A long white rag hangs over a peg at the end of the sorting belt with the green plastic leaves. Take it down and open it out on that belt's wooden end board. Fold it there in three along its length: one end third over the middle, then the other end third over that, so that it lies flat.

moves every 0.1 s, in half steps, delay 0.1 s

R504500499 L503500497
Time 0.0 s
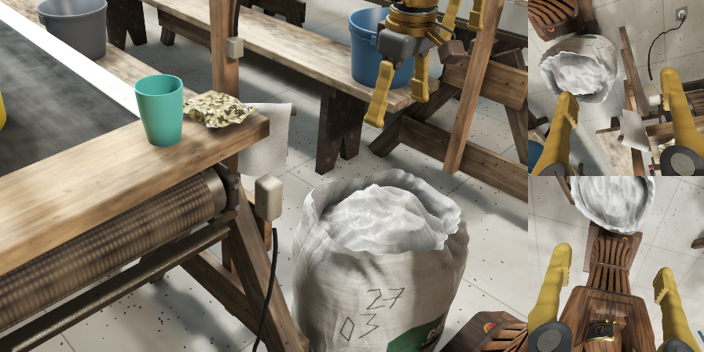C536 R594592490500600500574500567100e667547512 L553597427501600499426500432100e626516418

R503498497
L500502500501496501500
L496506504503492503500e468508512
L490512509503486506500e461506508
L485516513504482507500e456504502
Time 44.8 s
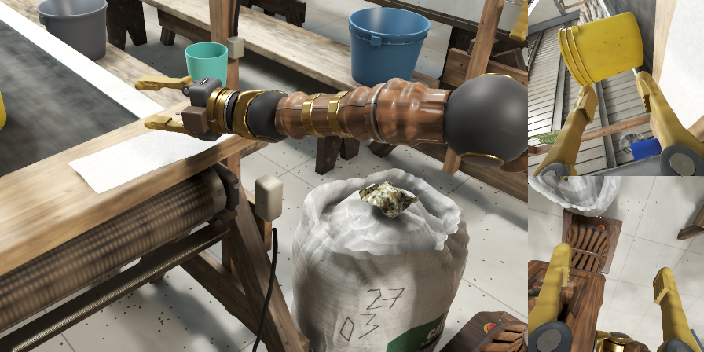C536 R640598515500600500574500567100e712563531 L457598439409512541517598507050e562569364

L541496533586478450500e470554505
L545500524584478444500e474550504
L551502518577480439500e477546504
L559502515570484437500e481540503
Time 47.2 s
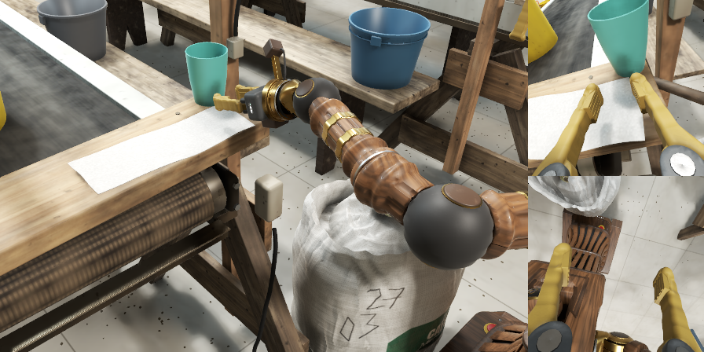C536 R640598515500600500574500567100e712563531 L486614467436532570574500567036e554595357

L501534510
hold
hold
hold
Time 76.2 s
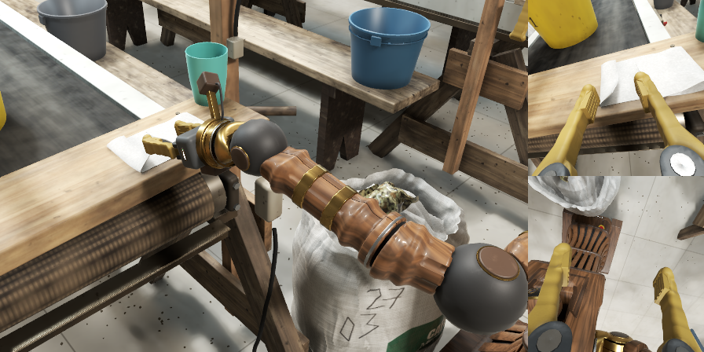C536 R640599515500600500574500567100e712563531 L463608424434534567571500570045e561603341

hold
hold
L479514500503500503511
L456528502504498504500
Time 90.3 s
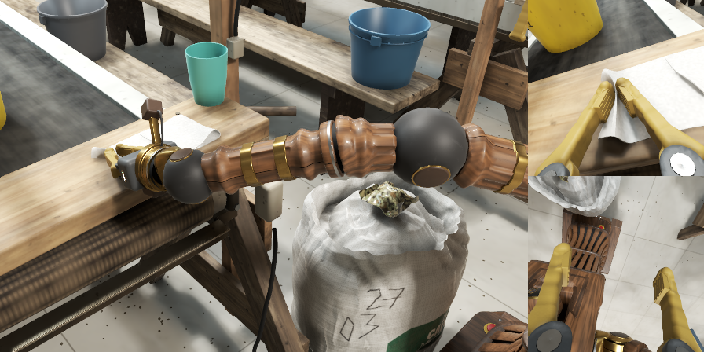C536 R640599515500600500574500567100e712563531 L443616429434531568573506568003e555578378

L543460534470498532500
L545468535468498534500
L546482534470500532500
L546492537470500529500
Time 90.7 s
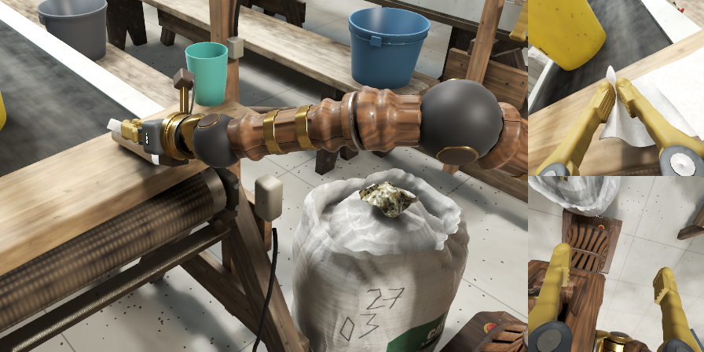C536 R640599515500600500574500567100e712563531 L449609436427529562568532565002e559571370

L545500538470502529500e474580453
L543498536468500534500e471588470
L545498535470500535500
L546496537471500537500
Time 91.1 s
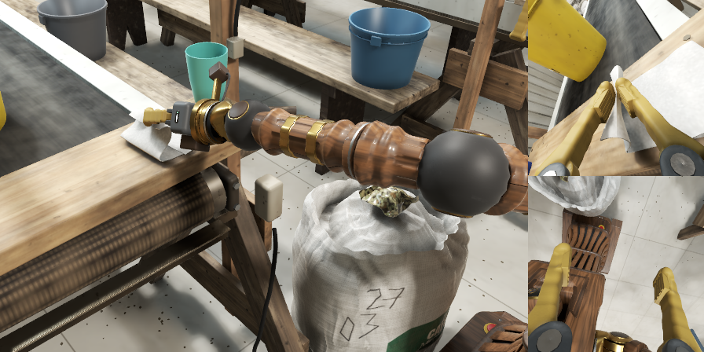C536 R640599515500600500574500567100e712563531 L457609444422527557560557556002e557585358

L547502541470500535500
L547510541470500535500
L550516544471500534500
L550522544473500530500
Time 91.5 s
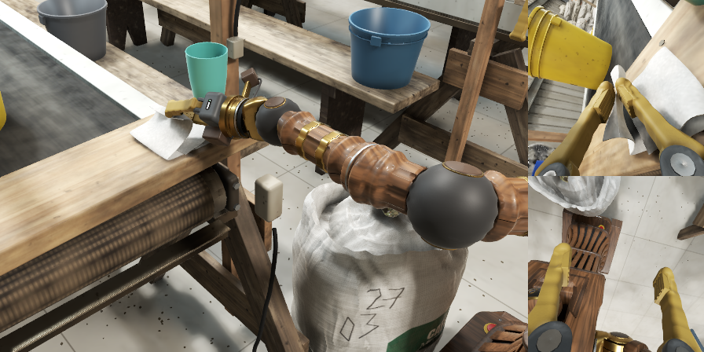C536 R640599515500600500574500567100e712563531 L465611451417520552546578544002e555590359

L538516533482500522500
L520508517
hold
L503498497499500501500
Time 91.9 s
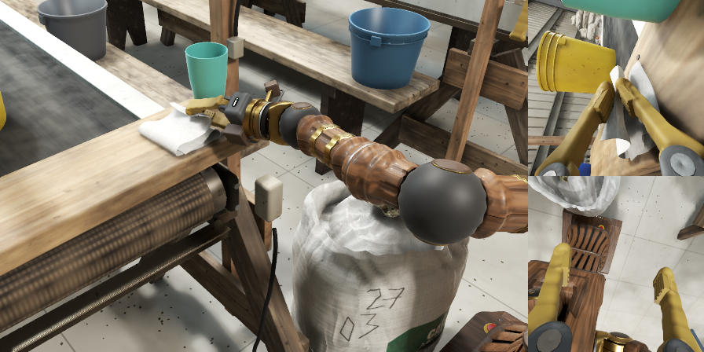C536 R640599515500600500574500567100e712563531 L470614457415515550536586535002e554590361

hold
hold
L502496496500500500534
hold
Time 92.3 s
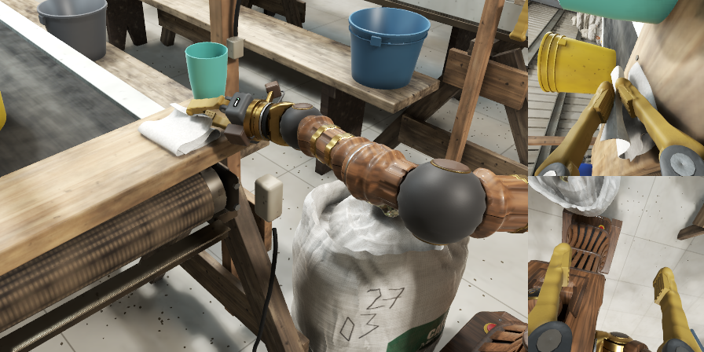C536 R640599515500600500574500567100e712563531 L470614457415515550536587535002e554590361

hold
L502498496
L503498497
L511492503
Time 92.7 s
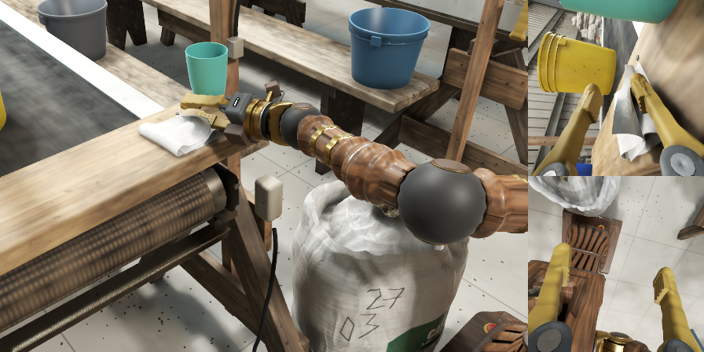C536 R640599515500600500574500567100e712563531 L470614457415515550536587535036e554590361

L520486514499500499500
L526478520502502496500
L528476523505502493500
L526476520515500484500
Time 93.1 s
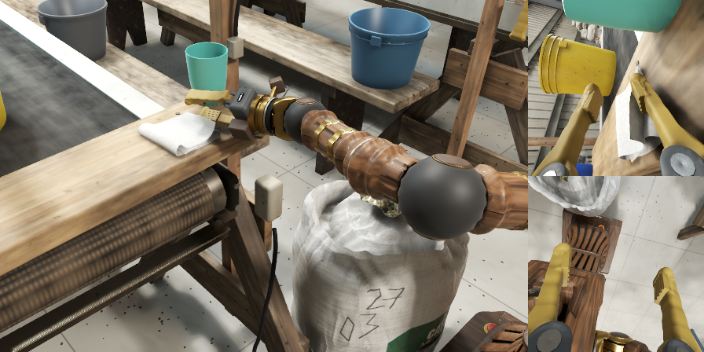C536 R640599515500600500574500567100e712563531 L473611460415516551537586535036e554588363

L523476517524500476500
L519476510529500469500
L515478502530500468500
L508480491530498465500
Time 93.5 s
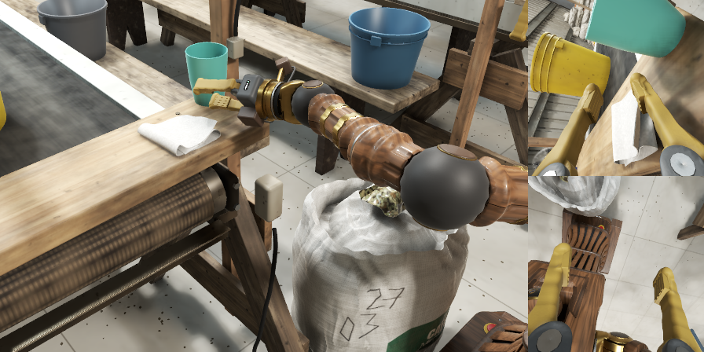C536 R640599515500600500574500567100e712563531 L477608463418521553549574546036e555586362

L500484479529496463500
L493490466528496462500
L490492458528496462500
L490492456529496463500
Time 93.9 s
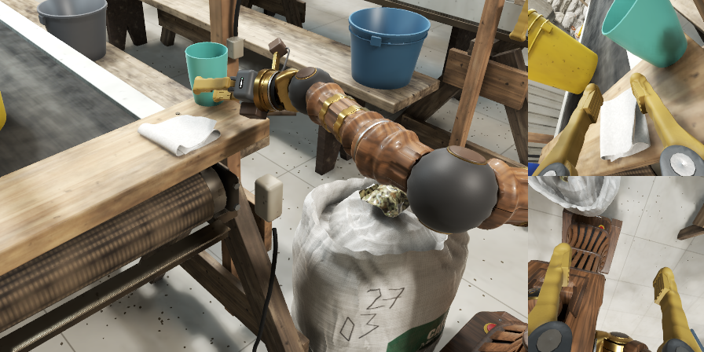C536 R640599515500600500574500567100e712563531 L476606460423529556562552559036e556585358

L488492454529496463500
L488494454526496463500
L488492454526496463500
L490494456526496463500
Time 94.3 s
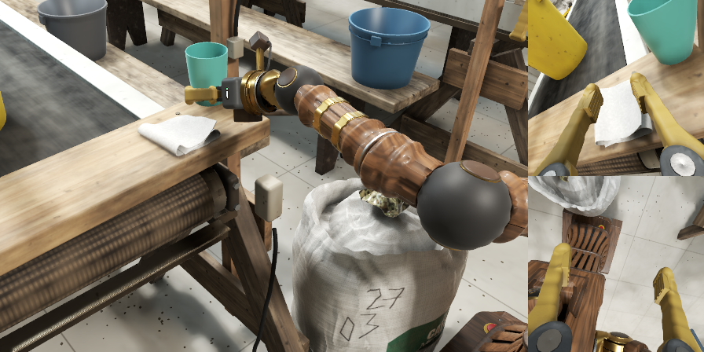C536 R640599515500600500574500567100e712563531 L474605452429536560570525567036e558587353

L490492456526496463500
L492494467521496473500
L500496482511498485500
hold
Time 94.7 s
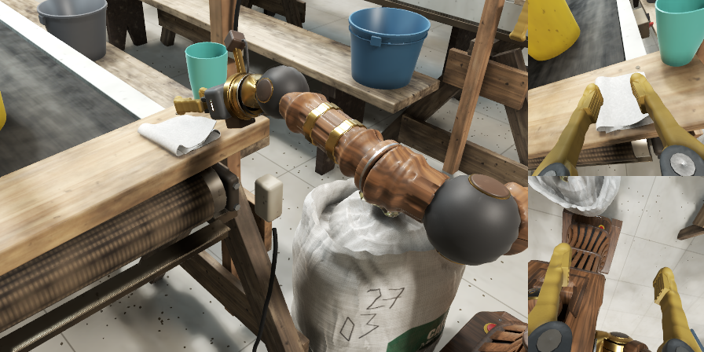C536 R640599515500600500574500567100e712563531 L471603446435540564571501571036e559588351

hold
L504498496
L503500497500500500516
L496520501505500506500
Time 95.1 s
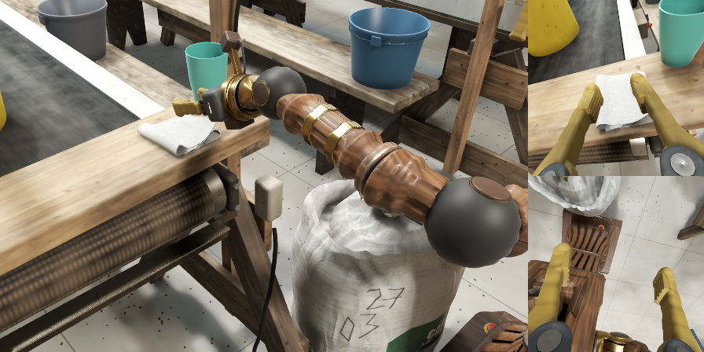C536 R640599515500600500574500567100e712563531 L471604445435541564571500571037e559588351

L488546508512502513500
L487562509512502513500
L490560509509502510500
L497550508
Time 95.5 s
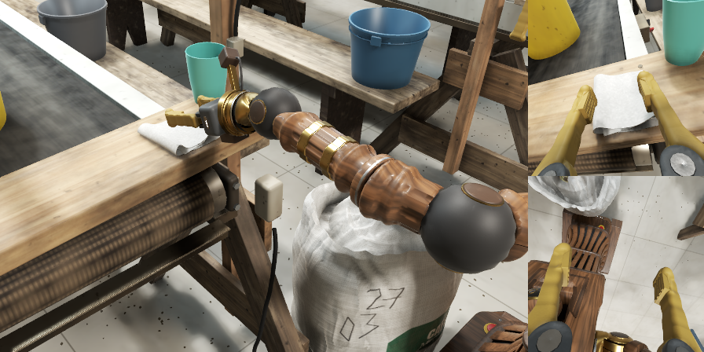C536 R640599515500600500574500567100e712563531 L469611447433533567571500570052e557592351

L497546505
L500532503
hold
hold
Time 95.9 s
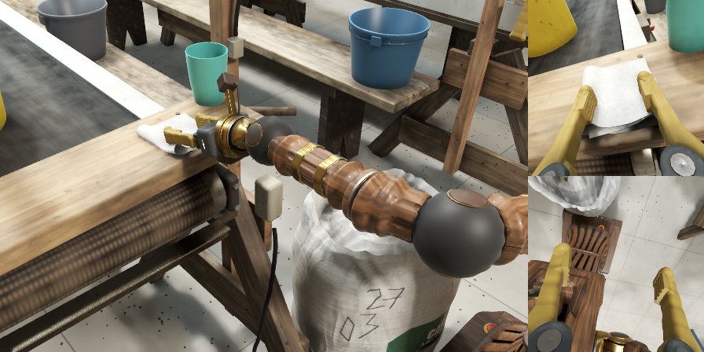C536 R640599515500600500574500567100e712563531 L467619448433531568571501570052e556594352

hold
hold
hold
hold
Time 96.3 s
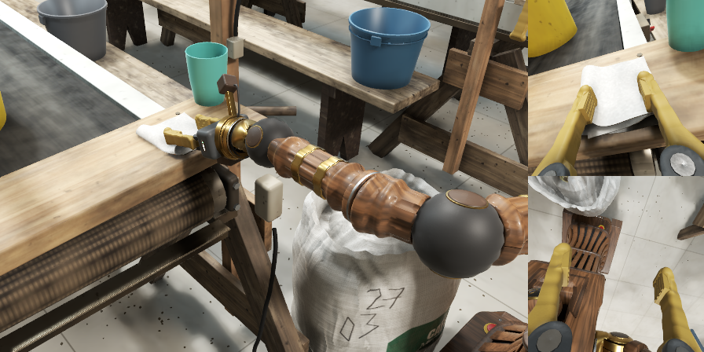C536 R640599515500600500574500567100e712563531 L467619448433531568571501570052e556594352

hold
hold
hold
hold
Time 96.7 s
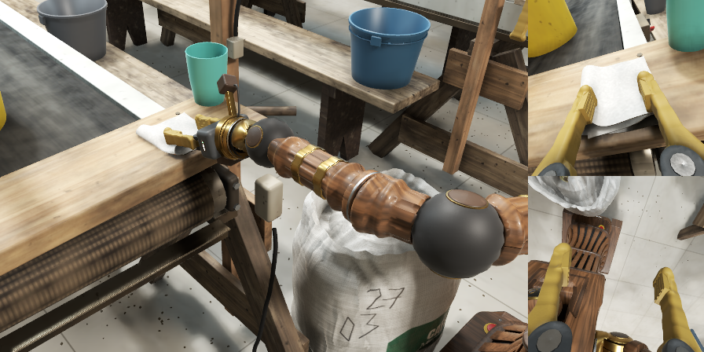C536 R640599515500600500574500567100e712563531 L467619448433531568571501570052e556594352

hold
L496502490
L479502470
L459500451
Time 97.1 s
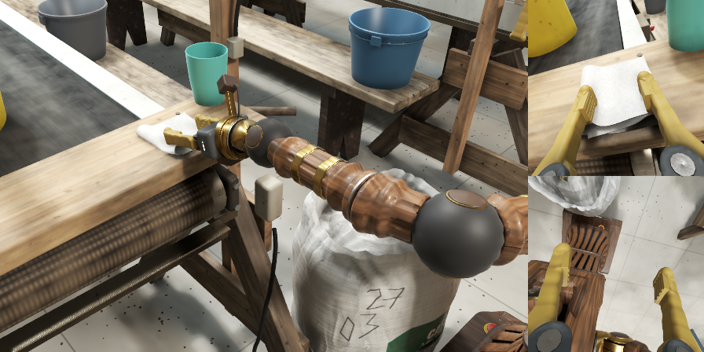C536 R640599515500600500574500567100e712563531 L467619448433531568571501570052e557593352

L444500437501500499500
L440500433
L442500432
L442500432
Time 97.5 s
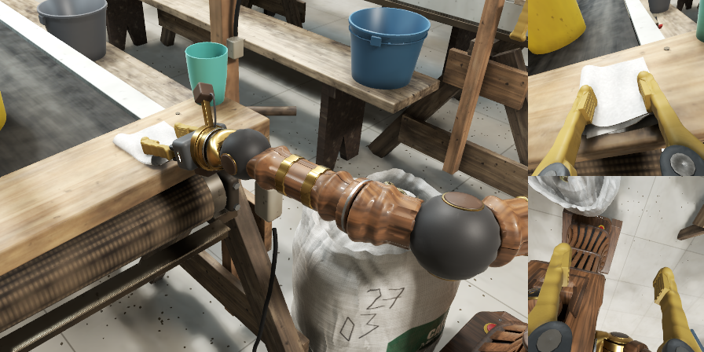C536 R640599515500600500574500567100e712563531 L456618438434531568572500570052e555599353

L441502434
L451502445
L471502464
hold
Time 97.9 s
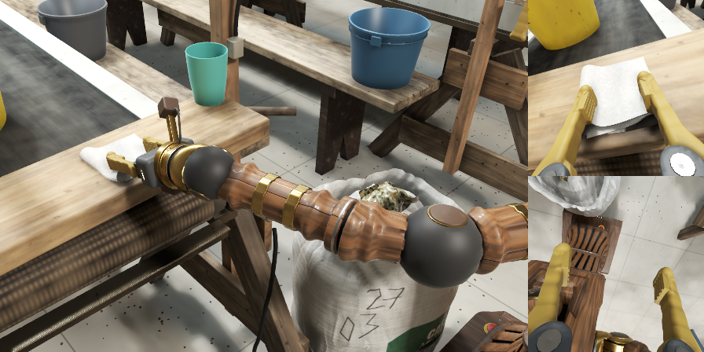C536 R640599515500600500574500567100e712563531 L446619428434531568572500570052e553603357

L502500493
hold
hold
L512476495
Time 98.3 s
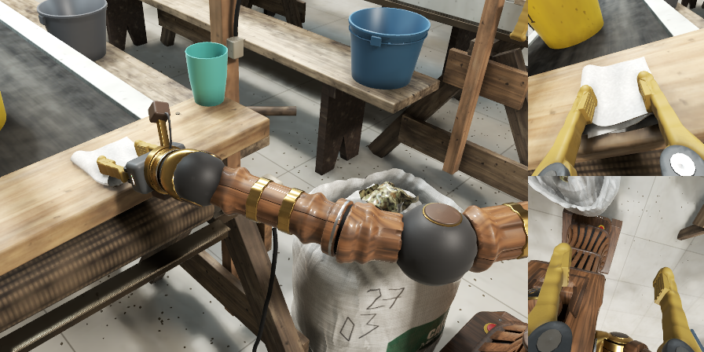C536 R640599515500600500574500567100e712563531 L445618427434531568572500570052e553603358

L519456494
L536438495499498499500
L554436497497496497500
L575440500496494496500
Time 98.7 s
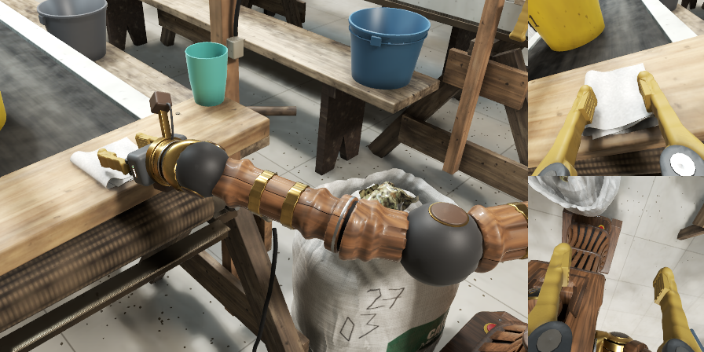C536 R640599515500600500574500567100e712563531 L448612426433531568571500570052e555599353

L582448502496494496500
L562464501
L534482499
L513496499499500499500
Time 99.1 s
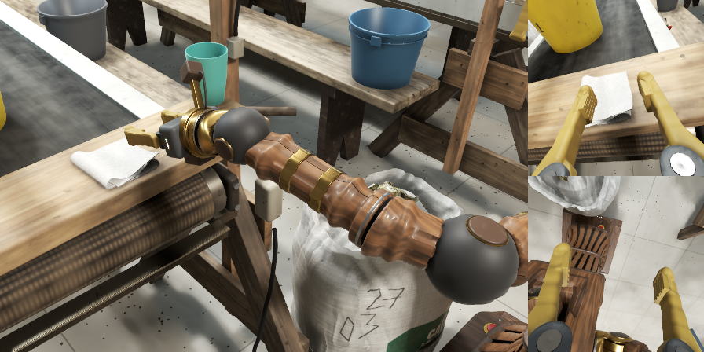C536 R640599515500600500574500567100e712563531 L459604426432534565569500573052e559598345

hold
L507498499
hold
L510500502500500500540
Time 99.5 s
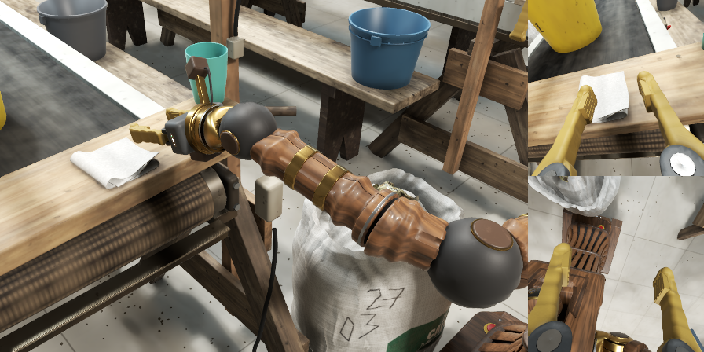C536 R640599515500600500574500567100e712563531 L459604427432535565569500573052e559598345

L529500530503494503540
L552500561504490504540
L570498588505488509540
L575498594505488509540
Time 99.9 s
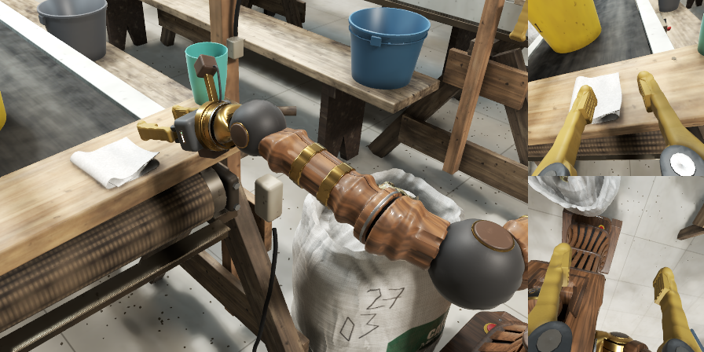C536 R640599515500600500574500567100e712563531 L464604433429533562566500575052e560597345

L577500595508486509540
L577500592508486509533
L574498592508486509500
L570500590508488509500
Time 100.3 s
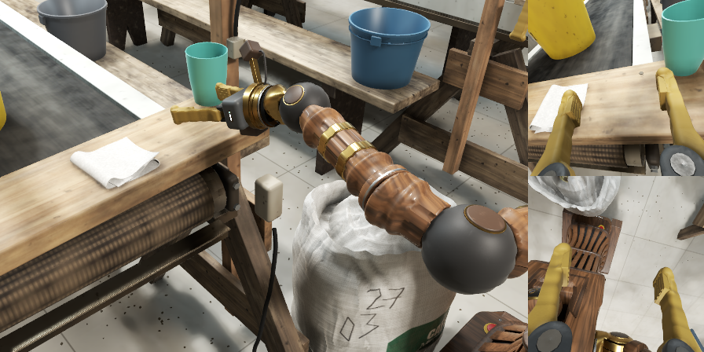C536 R640599515500600500574500567100e712563531 L478604450422526557559501581092e557594351

L560504588509490510500
L549508588511494512500
L535514584511496512500
L524516578509498513500
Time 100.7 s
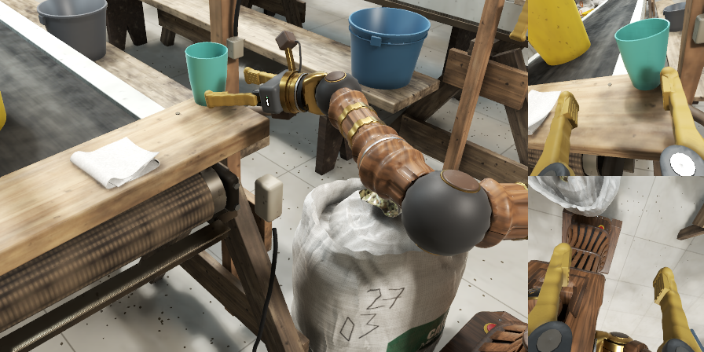C536 R640599515500600500574500567100e712563531 L487606467417518553554500584100e553591363

L514512552
hold
L503498503
hold
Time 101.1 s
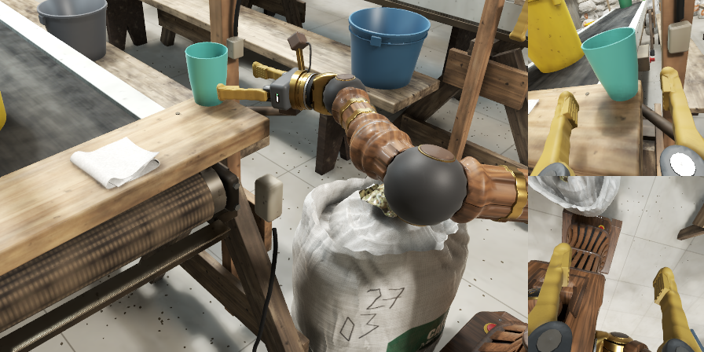C536 R640599515500600500574500567100e712563531 L490608476416512553554500584100e552591370

hold
hold
hold
hold
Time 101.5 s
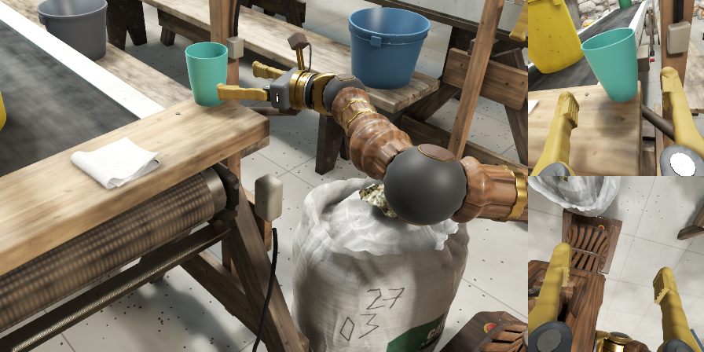C536 R640599515500600500574500567100e712563531 L489608476416512553554500584100e552591370

L500498494
hold
hold
hold
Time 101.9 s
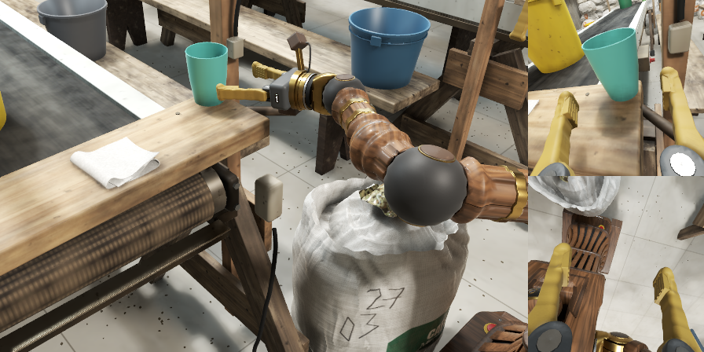C536 R640599515500600500574500567100e712563531 L489608475416513553554500584100e552591370

L476500516503500503500
L449500532505500506500
L435504542507502507500
L440502540504502507500
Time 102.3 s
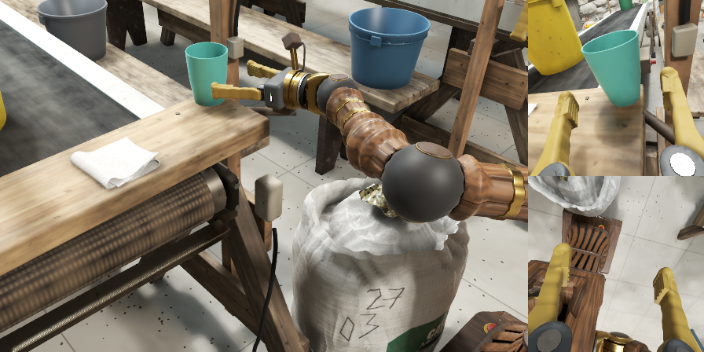C536 R640599515500600500574500567100e712563531 L483608479416510553554500584100e551591376

L451500533
L460498527
L476498516501500501500
hold
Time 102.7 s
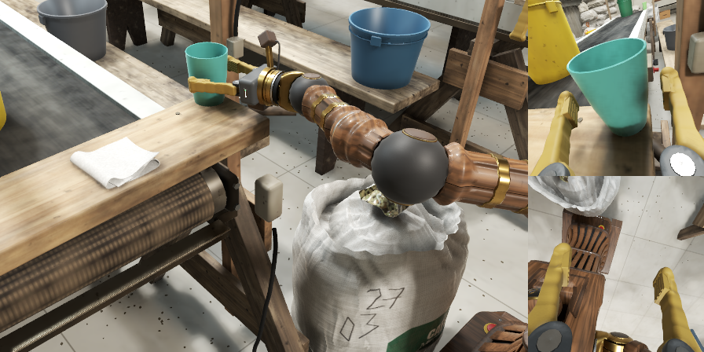C536 R640599515500600500574500567100e712563531 L474608485416507554554500584100e550592384

hold
hold
hold
hold
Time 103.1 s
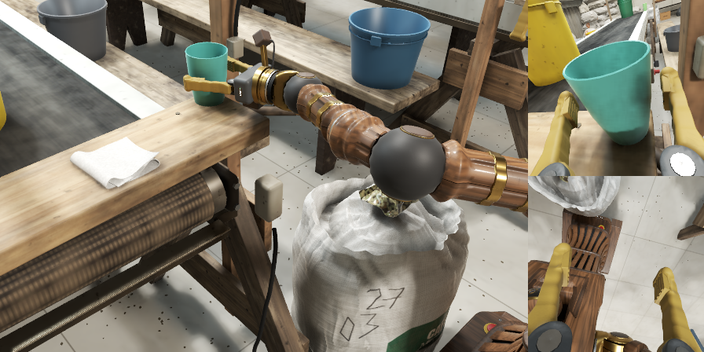C536 R640599515500600500574500567100e712563531 L473608486416507554554500584100e550592384

hold
hold
L503500500
hold
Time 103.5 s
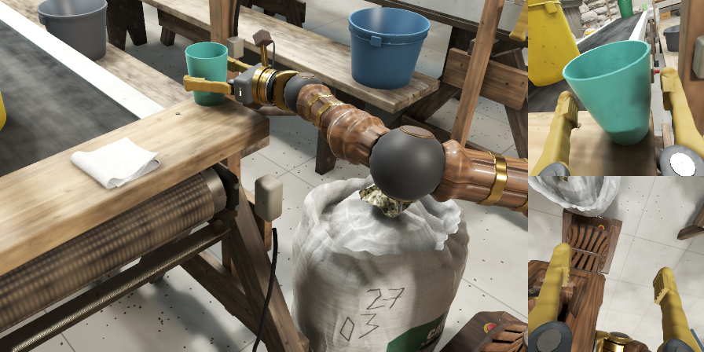C536 R640599515500600500574500567100e712563531 L473608486416507554554500584100e550593384

hold
hold
L504498496500500500465
hold
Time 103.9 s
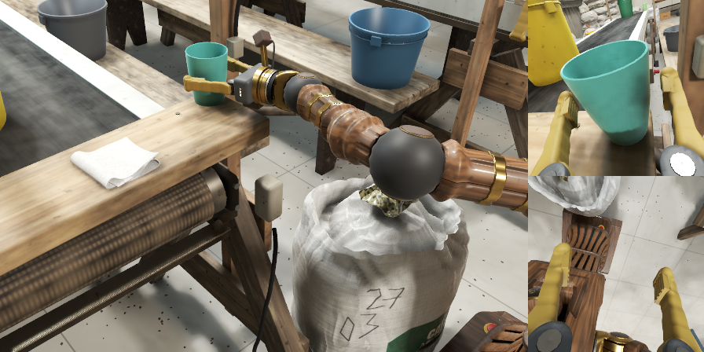C536 R640599515500600500574500567100e712563531 L473609486416506554554500584100e550593384

hold
hold
hold
hold
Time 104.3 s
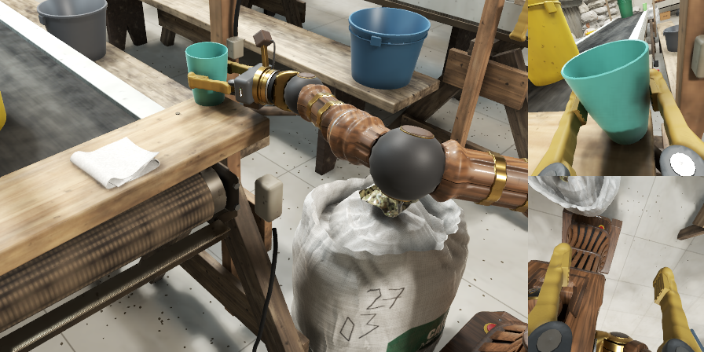C536 R640599515500600500574500567100e712563531 L474609486416507554554500584071e550593384

hold
hold
L500484482
L495472464
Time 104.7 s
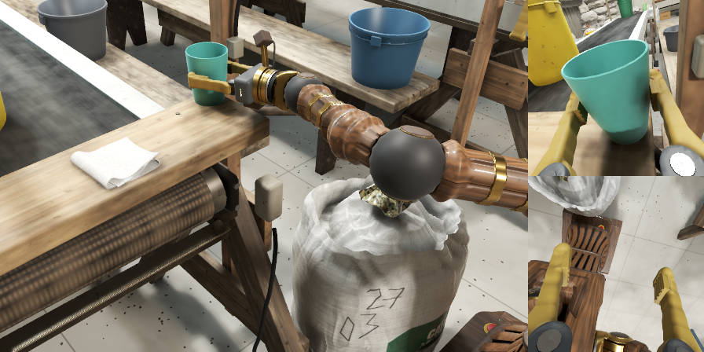C536 R640599515500600500574500567100e712563531 L474609486416507554554500584071e550592384

L484470440500494500500
L472480426500488500500
L462492416500482500500
L458496411500480500500
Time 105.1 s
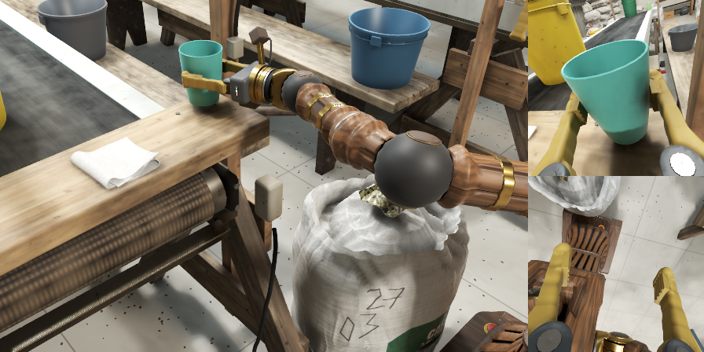C536 R640599515500600500574500567100e712563531 L470605476414507551551500586071e551592376

L458498408500480500500
L458498411500480500500
L462500419500482500500
L467504430500484500500
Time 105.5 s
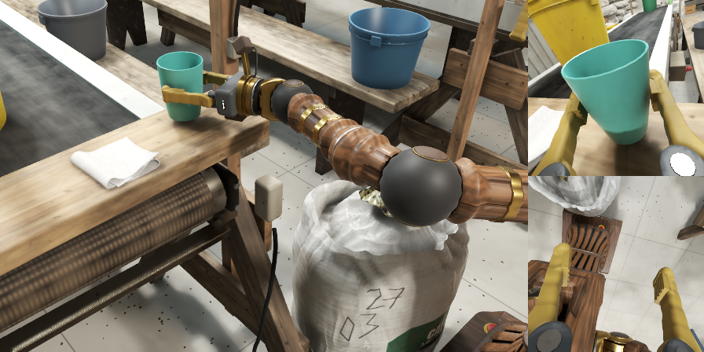C536 R640599515500600500574500567100e712563531 L462605460409507540540500592071e551593369

L472508445
L478512461500494500500
L483516472
L487516479
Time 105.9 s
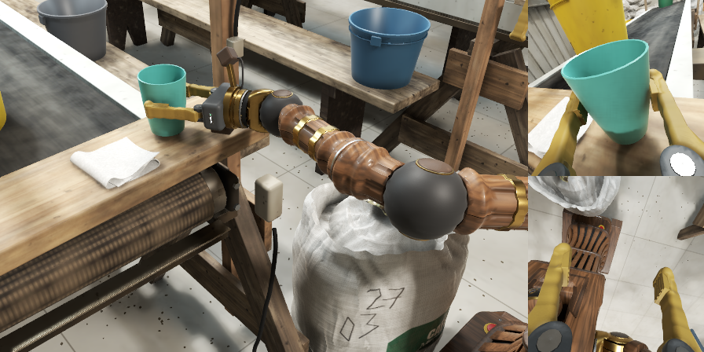C536 R640599515500600500574500567100e712563531 L457606451406507534534500594071e552594367

L492512488
hold
hold
hold
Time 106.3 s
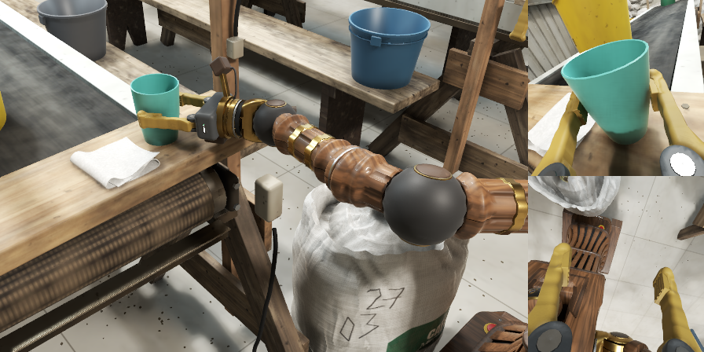C536 R640599515500600500574500567100e712563531 L455609450406507534534500594071e552595367

L539494484500500500530
L574492472
L604492466
L612496472499502496500
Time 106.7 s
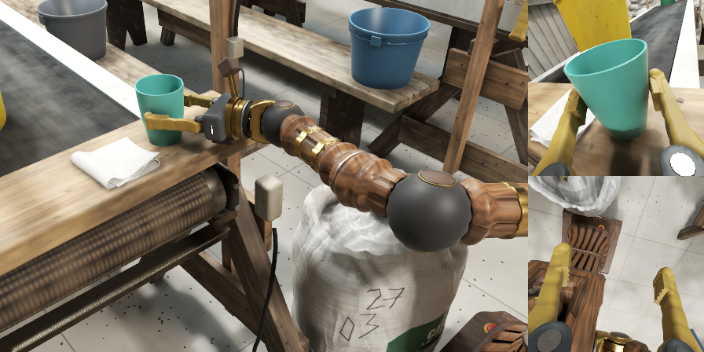C536 R640599515500600500574500567100e712563531 L463608447406507534534500594091e554596358

L618502485495504488500
L625506496491506481500
L630510505490506477500
L631512509490506474500
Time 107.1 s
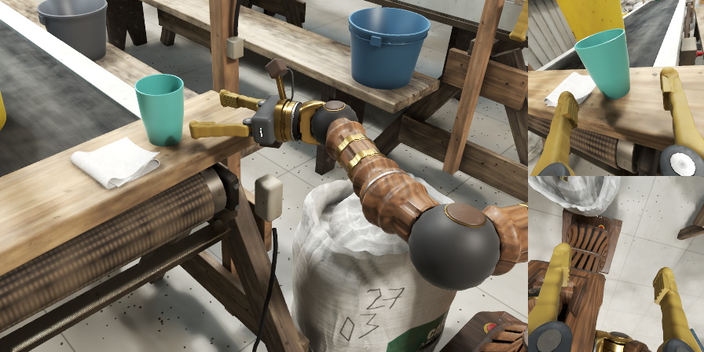C536 R640599515500600500574500567100e712563531 L484609445408515536537500593100e557598349

L633514510489508472500
L634514512487508474500e493484519
L635518513487508474500
L631522517487506474500
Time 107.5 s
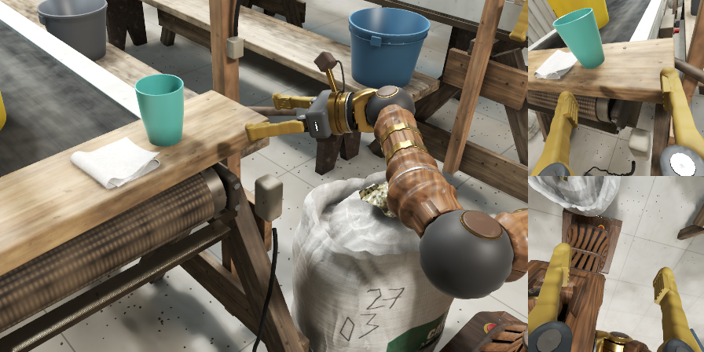C536 R640599515500600500574500567100e712563531 L507611447413531539541500591100e558597348

L623532527489508475500
L616544536487510477500
L608558549488512478500
L602566557487514479500
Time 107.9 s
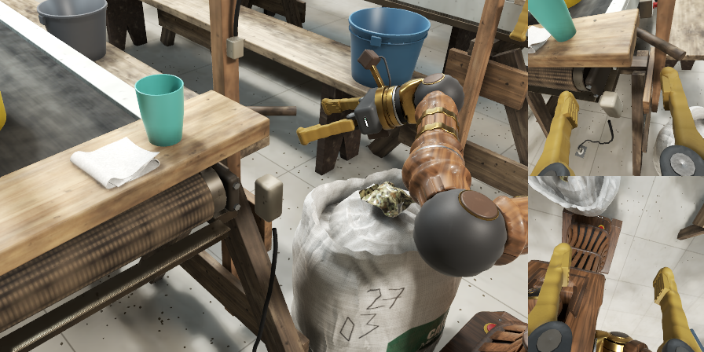C536 R640599515500600500574500567100e712563531 L528618452421545540546500589100e556591356

L600572561487514479500
L598572562487514479500
L597572561487514479500
L597572561487514479500
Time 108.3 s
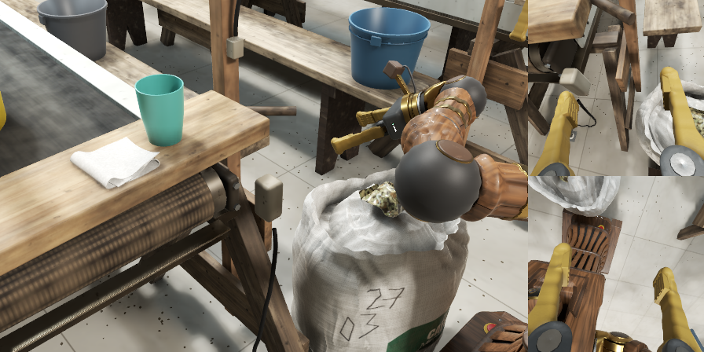C536 R640599515500600500574500567100e712563531 L545630463430558542553501585100e553585374

L599572559487516479500e493504619
L596572559487516479500
L592574558488514478500
L583574554488514481500
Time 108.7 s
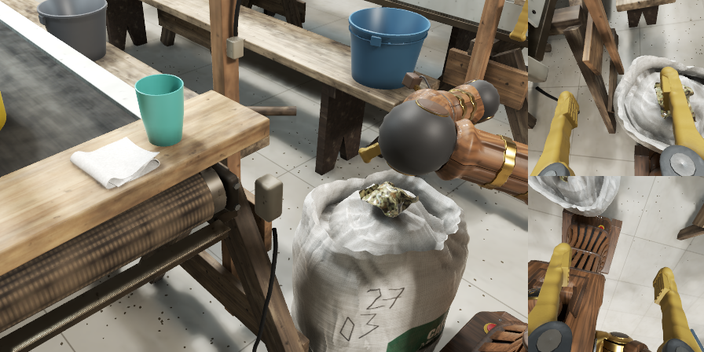C536 R640599515500600500574500567100e712563532 L562643474442569543560501580100e552585393

L572576548491510484500
L560576543492508488500
L549578540492506488500
L542578538492506491500
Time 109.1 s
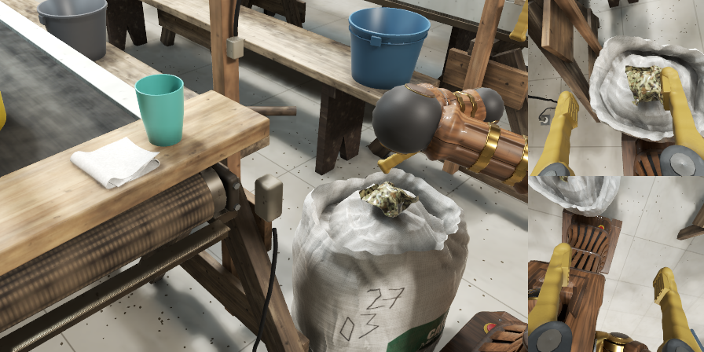C536 R640599515500600500574500567100e712563532 L574657483451577541565500576100e555590409

L540578536492506491500
L538574533492506491500
L528550523
L514524509499504496500
